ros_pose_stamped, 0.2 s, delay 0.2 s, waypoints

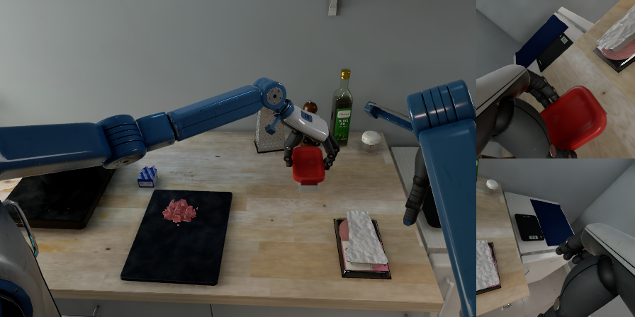R 832 -293 347, 0 0 -100, 100 0 0, 136, tips 21 -15 175, 30 148 177, 6 149 178, -18 150 173, -40 147 146. L 1004 165 95, 8 8 -99, -71 70 0, 93, tips 21 -9 177, 34 -123 178, 9 -123 178, -14 -58 81, -31 -59 73. Camera 151 -539 916, 51 63 -59, 76 -65 -4
right_pose: {position: {x: 0.8323, y: -0.2929, z: 0.3472}, orientation: {x: -0.707, y: -0.707, z: 0.001, w: 0.001}}
right_gripper: {position: 0.1363}
right_thumb: {thumb_x: 0.0213, thumb_y: -0.0154, thumb_z: 0.1753}
right_index: {index_x: 0.0299, index_y: 0.1485, index_z: 0.1770}
right_middle: {middle_x: 0.0056, middle_y: 0.1492, middle_z: 0.1779}
right_ring: {ring_x: -0.0178, ring_y: 0.1497, ring_z: 0.1727}
right_little: {little_x: -0.0399, little_y: 0.1470, little_z: 0.1459}
left_pose: {position: {x: 1.0040, y: 0.1651, z: 0.0952}, orientation: {x: -0.384, y: 0.922, z: 0.022, w: 0.051}}
left_gripper: {position: 0.0925}
left_thumb: {thumb_x: 0.0212, thumb_y: -0.0092, thumb_z: 0.1768}
left_index: {index_x: 0.0340, index_y: -0.1229, index_z: 0.1781}
left_middle: {middle_x: 0.0093, middle_y: -0.1231, middle_z: 0.1778}
left_ring: {ring_x: -0.0143, ring_y: -0.0584, ring_z: 0.0809}
left_little: {little_x: -0.0306, little_y: -0.0587, little_z: 0.0729}

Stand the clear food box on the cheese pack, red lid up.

right_pose: {position: {x: 0.8323, y: -0.2927, z: 0.3474}, orientation: {x: -0.707, y: -0.707, z: 0.001, w: 0.000}}
right_thumb: {thumb_x: 0.0212, thumb_y: -0.0154, thumb_z: 0.1753}
left_pose: {position: {x: 0.9843, y: 0.1087, z: 0.1468}, orientation: {x: -0.384, y: 0.922, z: 0.022, w: 0.049}}
left_gripper: {position: 0.0785}
left_thumb: {thumb_x: 0.0223, thumb_y: -0.0241, thumb_z: 0.1766}
left_index: {index_x: 0.0334, index_y: -0.1146, index_z: 0.1781}
left_middle: {middle_x: 0.0091, middle_y: -0.1146, middle_z: 0.1768}
left_ring: {ring_x: -0.0142, ring_y: -0.0602, ring_z: 0.0793}
left_little: {little_x: -0.0302, little_y: -0.0589, little_z: 0.0720}
